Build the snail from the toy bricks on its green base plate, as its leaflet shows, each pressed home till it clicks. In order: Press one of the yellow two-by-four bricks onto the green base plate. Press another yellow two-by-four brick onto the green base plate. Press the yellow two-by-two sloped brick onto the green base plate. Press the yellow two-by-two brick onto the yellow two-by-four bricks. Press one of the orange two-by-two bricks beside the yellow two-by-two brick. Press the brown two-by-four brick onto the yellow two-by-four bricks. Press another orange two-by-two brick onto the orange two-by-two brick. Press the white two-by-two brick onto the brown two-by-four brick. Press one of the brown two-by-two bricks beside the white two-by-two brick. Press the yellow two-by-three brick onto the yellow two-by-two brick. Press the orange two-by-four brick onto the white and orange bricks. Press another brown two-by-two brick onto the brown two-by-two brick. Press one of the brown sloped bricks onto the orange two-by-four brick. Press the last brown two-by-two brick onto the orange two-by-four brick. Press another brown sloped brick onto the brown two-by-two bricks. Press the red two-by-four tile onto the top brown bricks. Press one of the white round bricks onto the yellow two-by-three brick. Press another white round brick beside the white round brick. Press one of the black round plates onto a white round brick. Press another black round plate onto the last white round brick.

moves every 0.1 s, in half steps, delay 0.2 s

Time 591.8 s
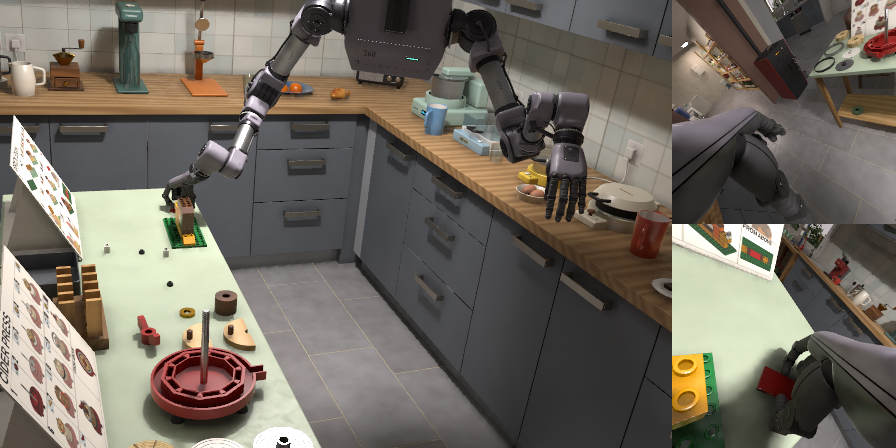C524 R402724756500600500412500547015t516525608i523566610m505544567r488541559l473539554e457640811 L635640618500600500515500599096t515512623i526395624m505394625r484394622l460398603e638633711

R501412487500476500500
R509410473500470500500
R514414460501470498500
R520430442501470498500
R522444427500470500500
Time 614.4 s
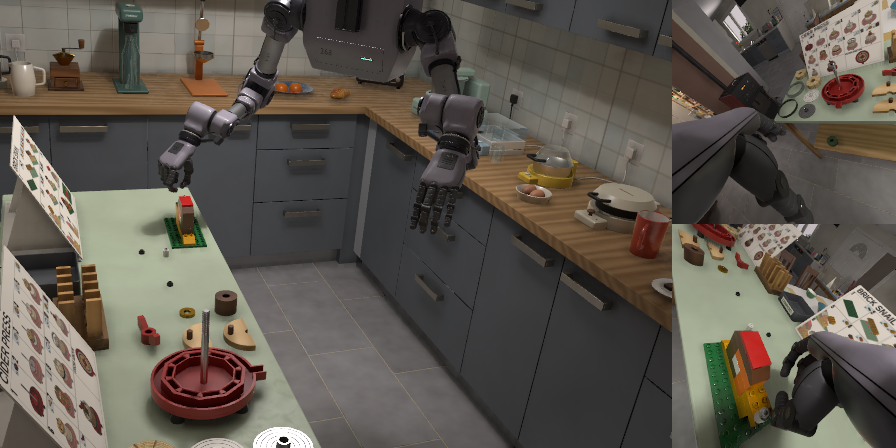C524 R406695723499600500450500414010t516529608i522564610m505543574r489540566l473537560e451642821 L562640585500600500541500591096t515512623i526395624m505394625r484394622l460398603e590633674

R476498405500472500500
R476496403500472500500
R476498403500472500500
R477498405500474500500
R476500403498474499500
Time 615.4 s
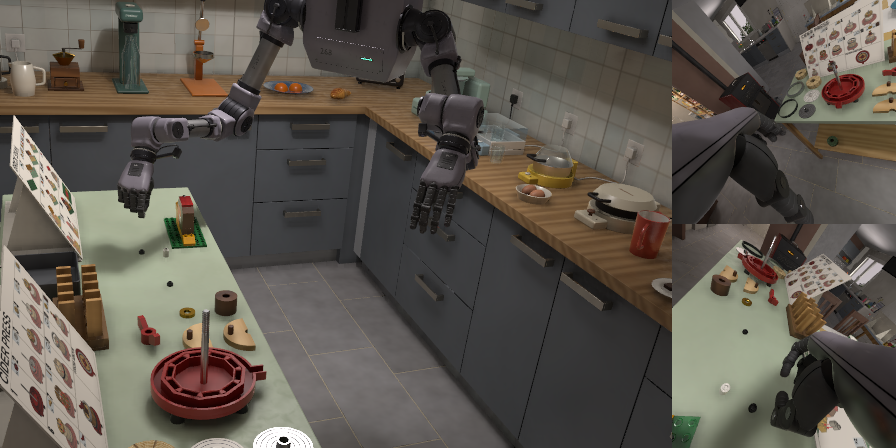C524 R393697674500600500496500400010t516529608i522564610m505543574r489540566l473537560e440650766 L562640585500600500541500591096t515512623i526395624m505394625r484394622l460398603e590633674

R497546487499490502500
R501528498
hold
hold
R499500502500500500500
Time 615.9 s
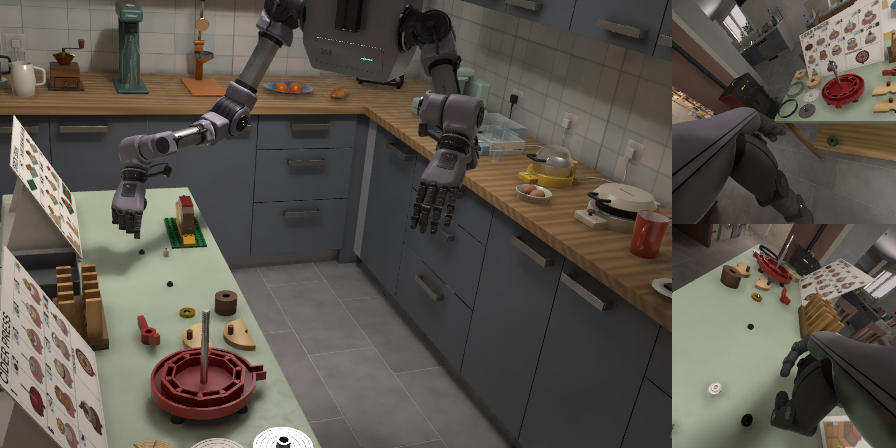C524 R392707668500600500507500400010t516529608i522564610m505543574r489540566l473537560e438647754 L562640585500600500541500591096t515512623i526395624m505394625r484394622l460398603e590633674

hold
B499501500
B493507500
B482517500
B472527500
B469531500
B474526500
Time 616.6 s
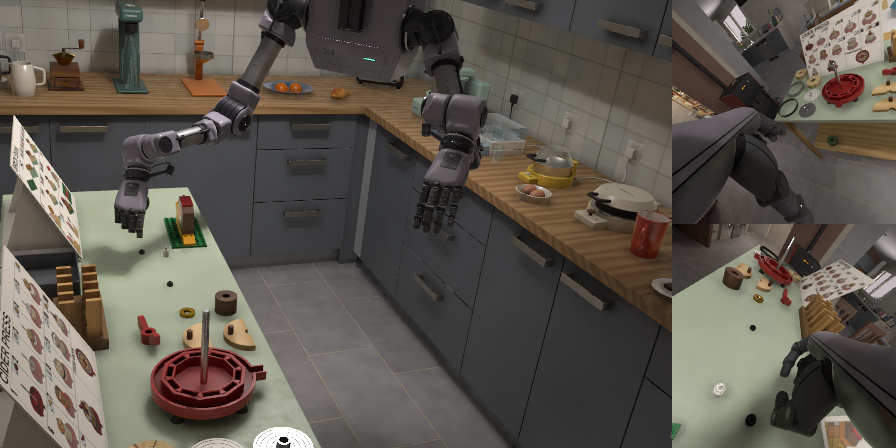C524 R395707669500600500507500400010t516529608i522564610m505543574r489540566l473537560e441647756 L565640586500600500541500591096t515512623i526395624m505394625r484394622l460398603e594633676

B485515500
hold
hold
hold
hold
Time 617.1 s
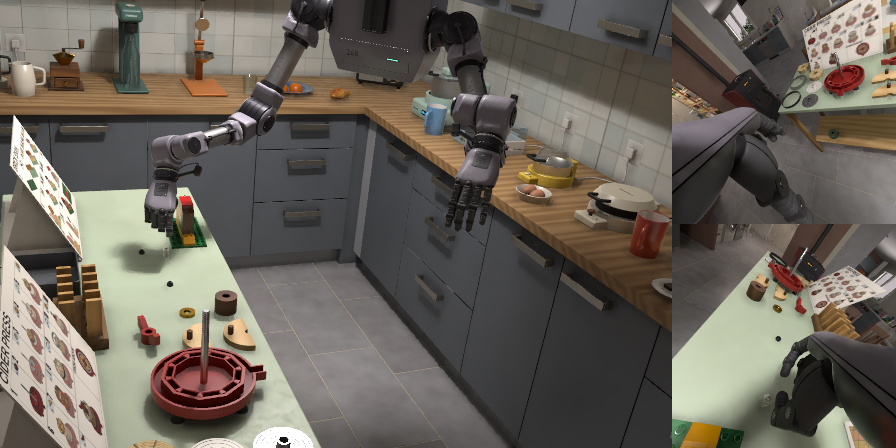C524 R410707675500600500507500400010t516529608i522564610m505543574r489540566l473537560e456647761 L580640592500600500541500591096t515512623i526395624m505394625r484394622l460398603e608633681

hold
R500504500
R498520501
R496534501
R498528499
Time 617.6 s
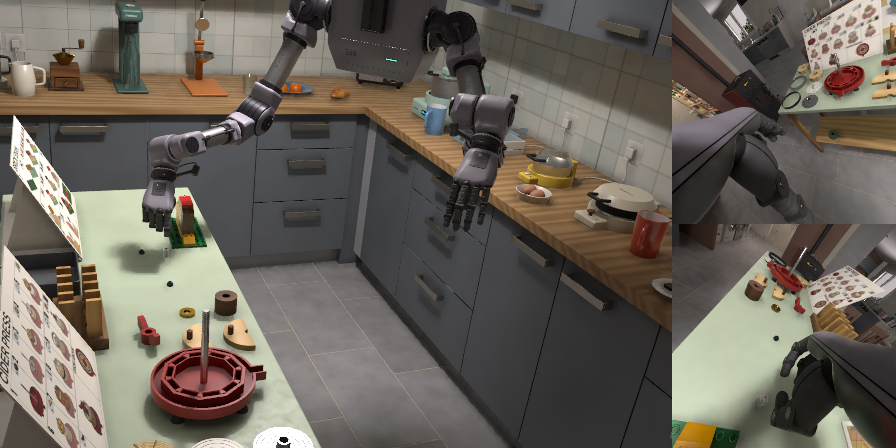C524 R409707675500600500507500400010t516529608i522564610m505543574r489540566l473537560e455647761 L580640592500600500541500591096t515512623i526395624m505394625r484394622l460398603e608633681

hold
R500502500
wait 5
R498500499
hold
hold
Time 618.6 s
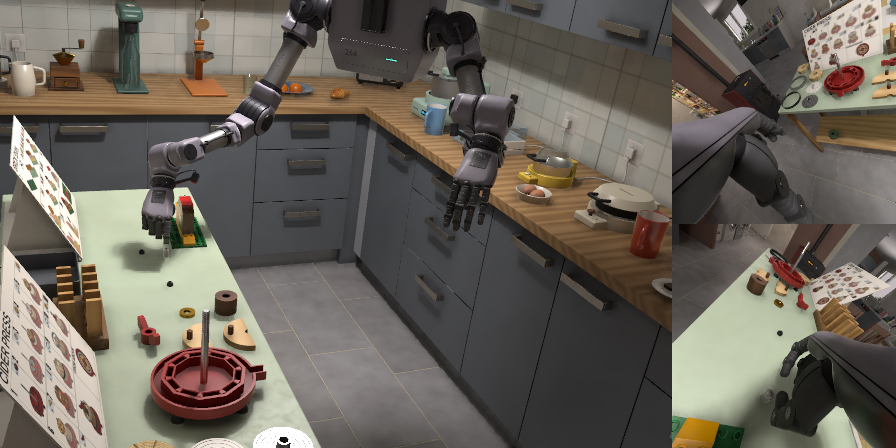C524 R409712675500600500507500400010t516529608i522564610m505543574r489540566l473537560e455646759 L580640592500600500541500591096t515512623i526395624m505394625r484394622l460398603e608633681

hold
R498516501t500499500i500502500
R496534501t500496500i500504500
R498538501
R498530499
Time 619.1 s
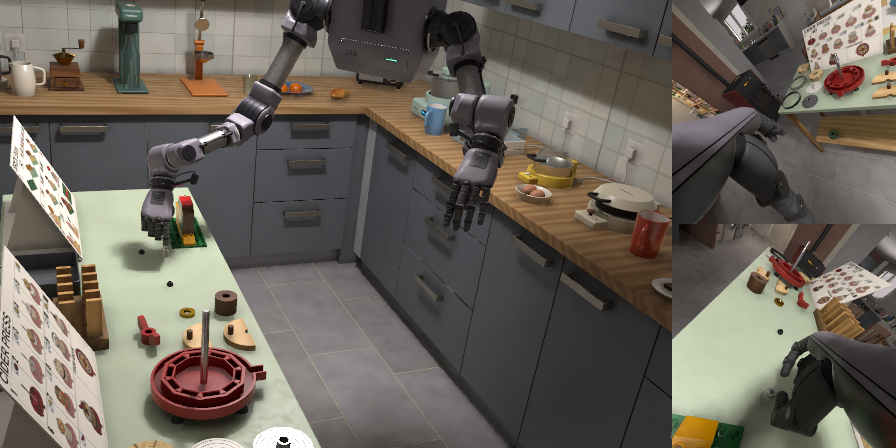C524 R408715675500600500507500400010t516529608i522565610m505543574r489540566l473537560e455646759 L580640592500600500541500591096t515512623i526395624m505394625r484394622l460398603e608633681

R500526500t500499500
R500524500
R501518502
R500510500
hold
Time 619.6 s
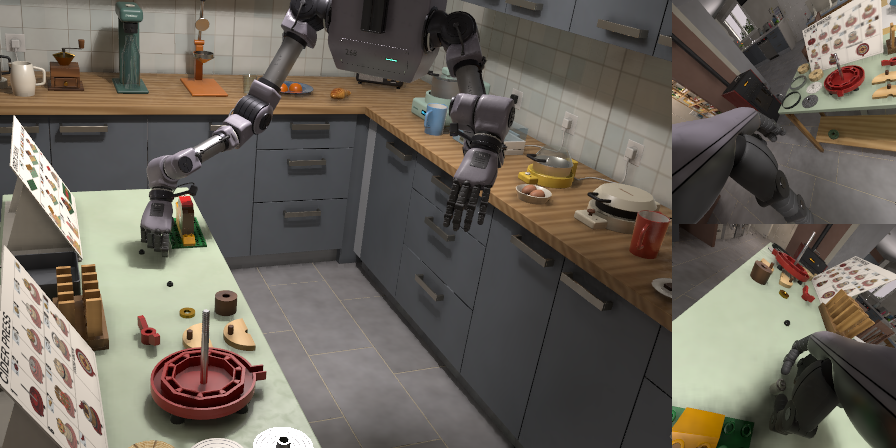C524 R408722675500600500507500400015t515525608i523567610m505543574r489540566l473537560e454644755 L580640592500600500541500591096t515512623i526395624m505394625r484394622l460398603e608633681

R501500498
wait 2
R502500499t500502500i500498499
Rt500505500i499494499
hold
Ri500495500
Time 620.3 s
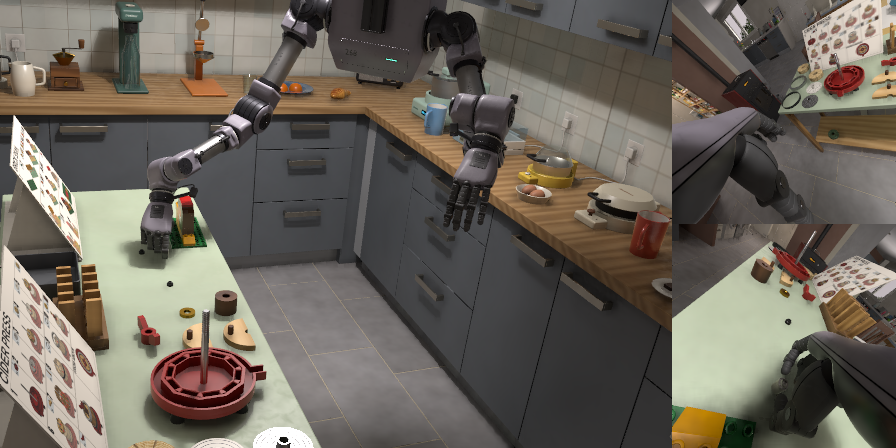C524 R408723675500600500507500400015t515525608i523567610m505543574r489540566l473537560e454644754 L580640592500600500541500591096t515512623i526395624m505394625r484394622l460398603e608633681

Ri500496500
Rt500501500i500496500
Rt500502500i500495500
Rt500503500i500495500
R500494500t500501499i500499499
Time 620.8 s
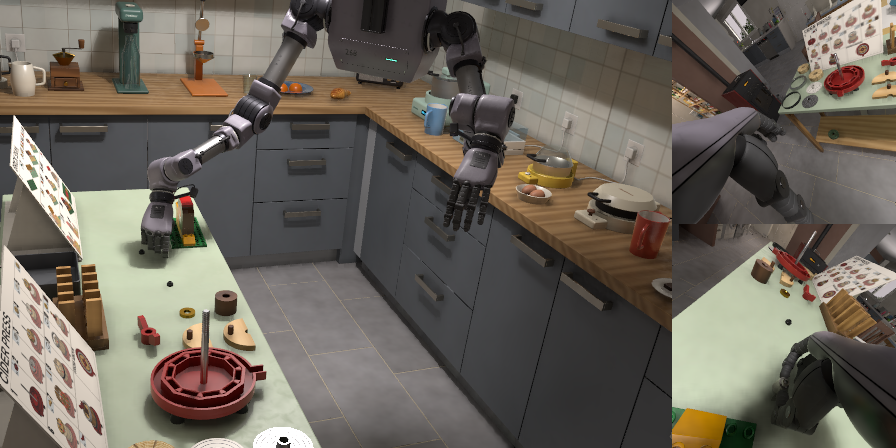C524 R408723675500600500507500400006t516530608i522559609m505543574r489540566l473537560e454644754 L580640592500600500541500591096t515512623i526395624m505394625r484394622l460398603e608633681

R499468502500502500500t501504498i500498498m500500498r500500499l500500499
R499438504500506500500t501507497i500495496m500500497r500500497l500500497
R499414512500510500500t501507497m500500497
R498404522500512500500t501507498i500493497m500500497r500500497
R495408544500512500500m500500497r500500497l500500498
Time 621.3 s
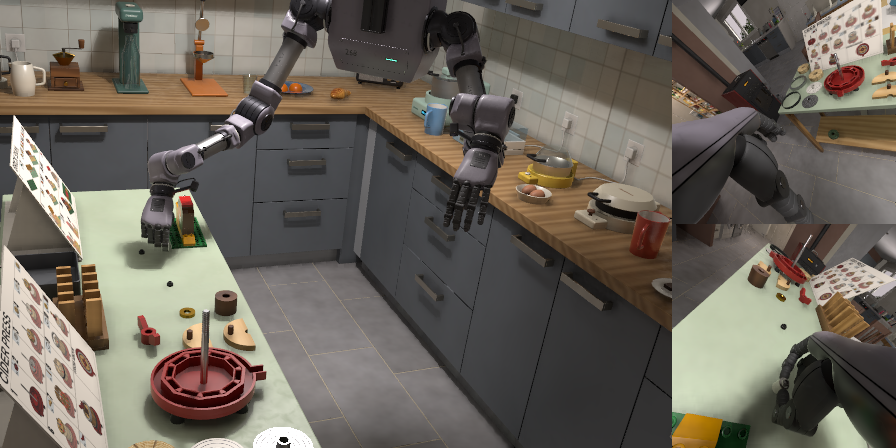C524 R408716675500600500505500400004t516532608i522558609m505544573r489540565l473538558e455646758 L580640592500600500541500591096t515512623i526395624m505394625r484394622l460398603e608633681

R493420564501514498500m500500497l500500498
R494438587501514498500m500500497r500500497l500500498
R494454602501514498500m500500497r500501497l500500498
R493476612501514498500
R491492611501514498500m500500497r500501498l500501498
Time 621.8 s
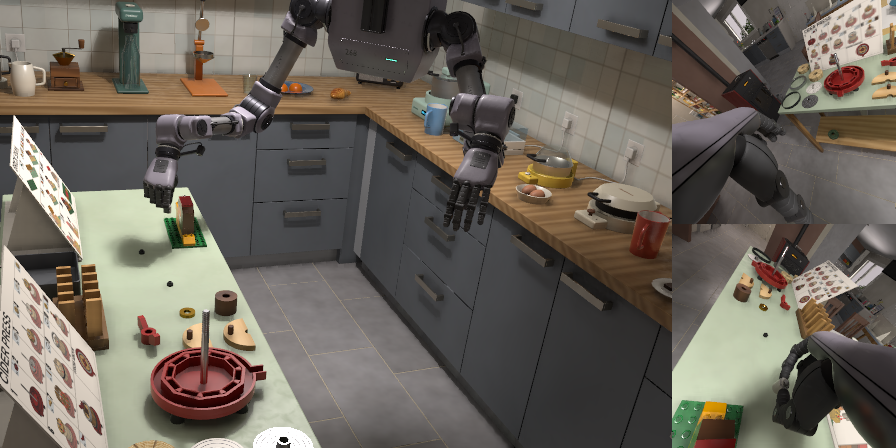C524 R407694688499600500493500400003t515532608i522557609m505544568r489540560l473538555e453649779 L580640592500600500541500591096t515512623i526395624m505394625r484394622l460398603e608633681

R493500614501514498500
R494502610500514500500m500501498r500501498l500501498
R493512604500514500500
R495522590501512498500
R496536561501508498500m500501499r500501499l500501499
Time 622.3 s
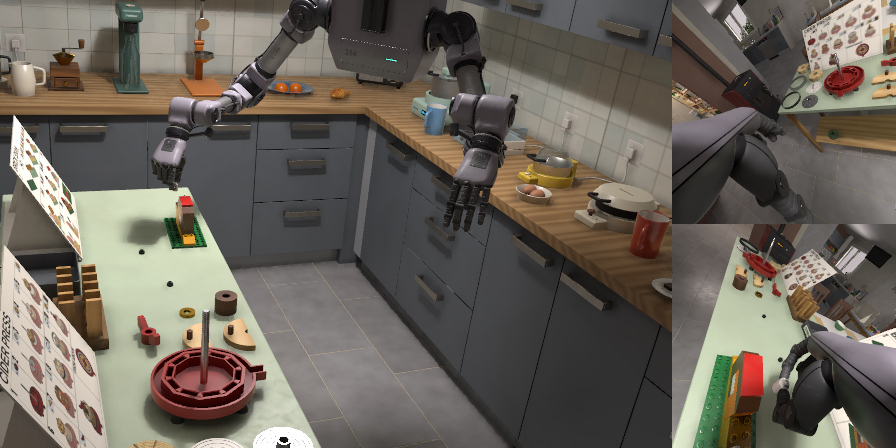C524 R405691717499600500480500402003t515532608i522557609m505544564r488542557l473538552e444638815 L580640592500600500541500591096t515512623i526395624m505394625r484394622l460398603e608632681

R497542526500506500500
R498534506
R498516501
R498506501
R500504500
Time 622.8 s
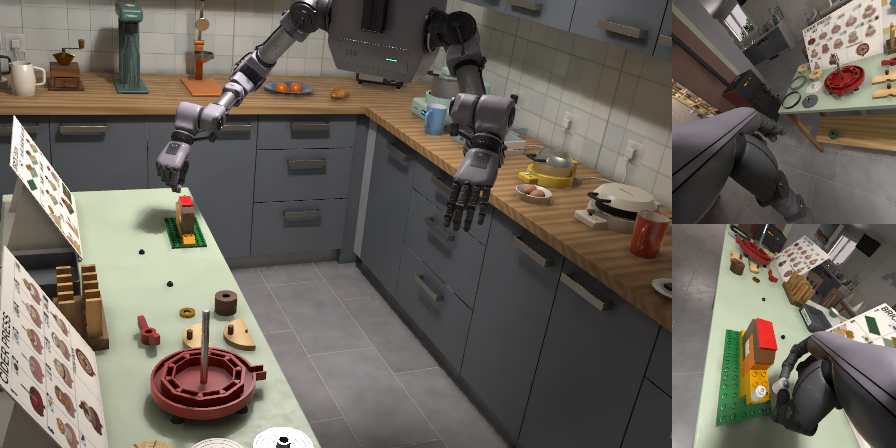C524 R405699730500600500473500404004t515532608i522557609m505545563r488543555l472540551e443631826 L580640592500600500541500591096t515512623i526395624m505394625r484394622l460398603e608633681

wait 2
R500500500
hold
R500502500
R501512498
R502522499
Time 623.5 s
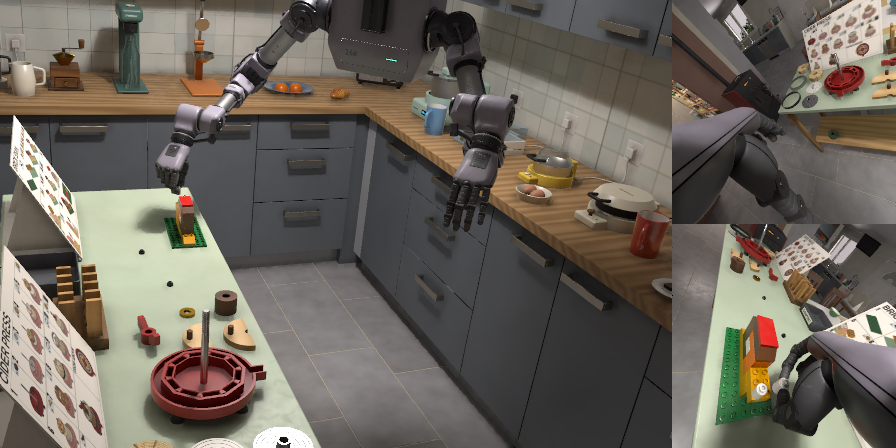C524 R404700731500600500473500404004t515532608i522557609m505545563r488543555l472540551e444632825 L580640592500600500541500591096t515512623i526395624m505394625r484394622l460398603e608633681

R506526500
R504522501
R502516501
R501510498
R500506500
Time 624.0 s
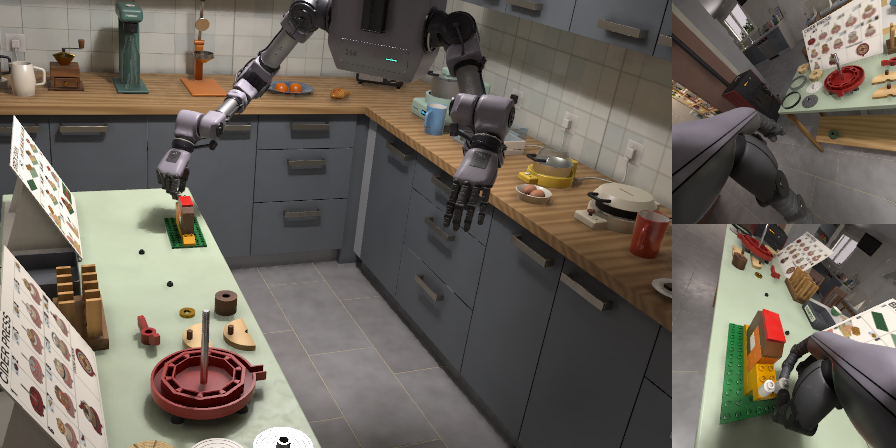C524 R405705730500600500473500404004t515532608i522557609m505545563r488543555l472540551e448636823 L580640592500600500541500591096t515512623i526395624m505394625r484394622l460398603e608633681

R500504500
R500504500
hold
hold
R500506500
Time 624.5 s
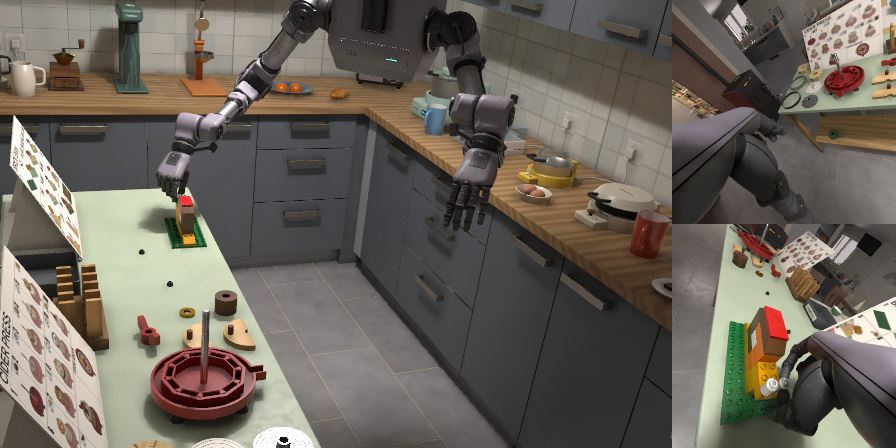C524 R405707730500600500473500404004t515532608i522557609m505545563r488543555l472540551e449637822 L580640592500600500541500591096t515512623i526395624m505394625r484394622l460398603e608633681

R500512500
R500514500
R500512500
hold
hold
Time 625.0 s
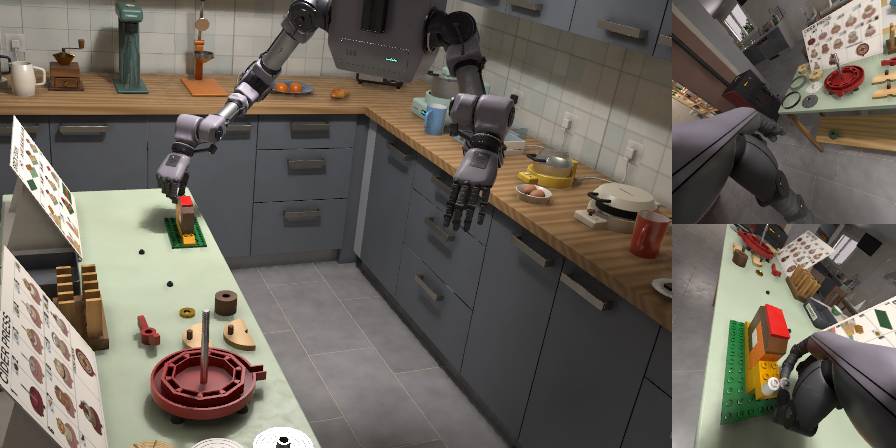C524 R405708730500600500473500404004t515532608i522557608m505545563r488543555l472540551e449638822 L580640592500600500541500591096t515512623i526395624m505394625r484394622l460398603e608633681

hold
hold
R502504501
R504500501
R502498501
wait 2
R502494501
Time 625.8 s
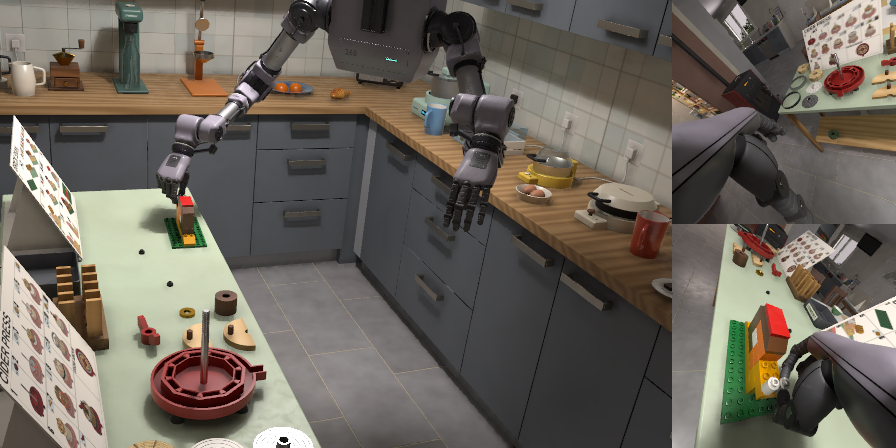C524 R405708730500600500473500404004t515532608i522557609m505545563r488543555l472540551e449638822 L580640592500600500541500591096t515512623i526395624m505394625r484394622l460398603e608633681

R502488501
R500490500
R498494499
hold
hold
